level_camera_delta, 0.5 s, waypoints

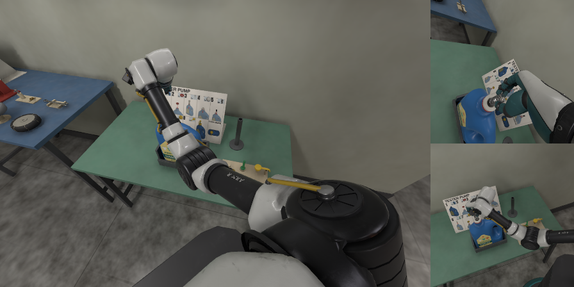R -212 419 572, 0 100 0, -48 0 88, 14, tips 15 31 124, 24 59 125, 6 62 125, -10 43 55, -22 42 50. Base. Head -36 49. Camera 804, 0 76 65, 100 -1 0

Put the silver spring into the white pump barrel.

R501506499500500500486t502511497i498493498m500496498r500500500l501499501 B500500500
